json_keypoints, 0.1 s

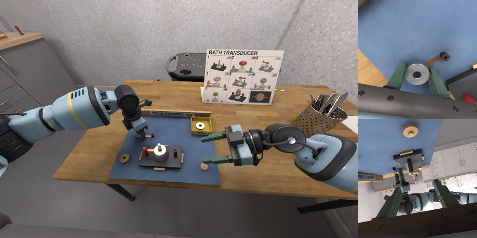R 421 -71 126, 0 91 -42, -100 0 0, 66. L 543 203 24, 0 0 -100, -71 -70 0, 45. Base. Camera 220 5 477, 69 4 -72, 6 -100 0
{"right": {"points": [421.0, -180.0, 177.1, 464.5, -71.4, 126.4, 378.4, -71.1, 126.3]}, "left": {"points": [543.1, 202.7, 144.2, 520.2, 180.3, 24.2, 566.0, 225.8, 24.3]}, "base": [0.0, 0.0, 0.000]}

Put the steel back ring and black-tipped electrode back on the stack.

{"right": {"points": [421.0, -180.0, 176.9, 464.5, -71.4, 126.3, 378.4, -71.1, 126.3]}, "left": {"points": [543.4, 202.9, 146.7, 523.7, 183.8, 26.7, 562.5, 222.3, 26.7]}, "base": [0.2, -0.1, 0.000]}
